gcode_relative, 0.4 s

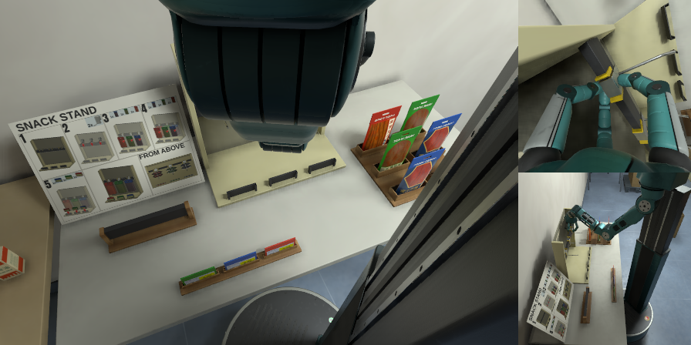R 242 -546 249, 10 -19 -98, 25 95 -17, 14, tips 0 -9 150, 27 15 152, -6 3 150. Base. Camera -7 175 765, 31 -54 -79, -89 -46 -3

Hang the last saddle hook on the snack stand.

G91 G1 X0.4 Y-0.1 Z0.6 A0.0 B0.0 C0.0 S62.9
M100 (thumb) 0.0 -30.4 3.6
M100 (index) 17.7 10.2 4.7
M100 (middle) -31.4 17.4 5.0
